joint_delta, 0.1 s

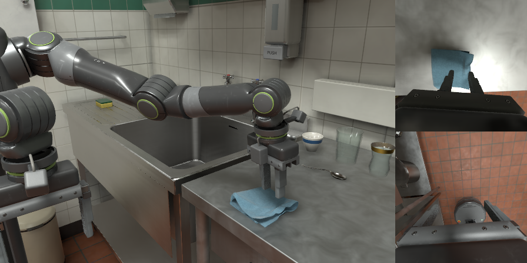R joints 65 -23 54 -3 -115 32, 593 94 992, 0 0 -100, 0 -100 0, 110. L joints 60 39 33 21 -97 63, 658 541 961, 2 10 -99, 99 -13 0, 34. Torso joints 734. Camera 1058 48 1307, -77 55 -32, 59 80 -3

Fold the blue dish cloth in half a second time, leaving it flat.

L496501509502495502500
